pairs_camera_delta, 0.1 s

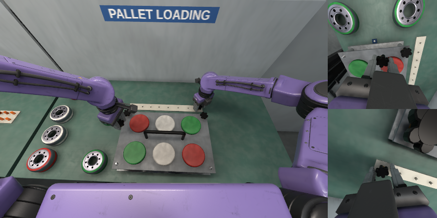R 206 -11 743, 1 54 84, -89 39 -24, 44. L -191 60 551, 0 54 84, 33 -79 52, 34. Base. Head 0 57. Camera 646, 0 -54 -84

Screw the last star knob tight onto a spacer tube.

R: position x=+0 y=+0 z=+0 grip=-23 | L: position x=+0 y=+0 z=+0 grip=-13 | base forward=+0 left=+0 turn_left=+0.0
